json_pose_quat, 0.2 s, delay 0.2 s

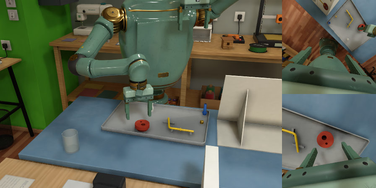R 474 -223 882, 0 0 -100, 0 -100 0, 80. L 343 59 1194, 0 0 -100, 0 -100 0, 110. Base. Camera 1391 -465 1421, -87 24 -43, 27 96 -1
{"right": {"position": [0.474, -0.223, 0.882], "rotation": [0.001, -1.000, 0.000, 0.001], "gripper": 0.080}, "left": {"position": [0.343, 0.059, 1.194], "rotation": [0.000, -1.000, 0.000, 0.001], "gripper": 0.110}, "base": [0.000, 0.000, 0.000]}

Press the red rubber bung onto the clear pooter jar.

{"right": {"position": [0.484, -0.218, 0.891], "rotation": [0.001, -1.000, -0.001, 0.001]}}
